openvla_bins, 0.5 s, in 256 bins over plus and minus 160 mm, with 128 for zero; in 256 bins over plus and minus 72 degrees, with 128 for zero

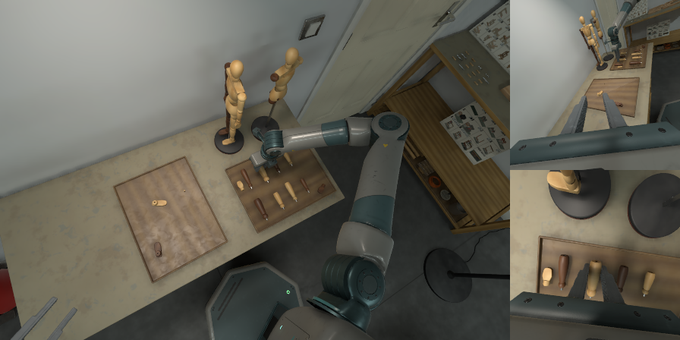R 23 -14 1088, -17 30 94, 87 -41 28, 27. L -439 314 574, 28 -60 75, 77 61 19, 38. Base. Camera 1028, 14 -35 -93

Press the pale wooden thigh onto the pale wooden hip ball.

137 104 80 131 119 123 35 128 128 128 128 128 128 75 128 128 128
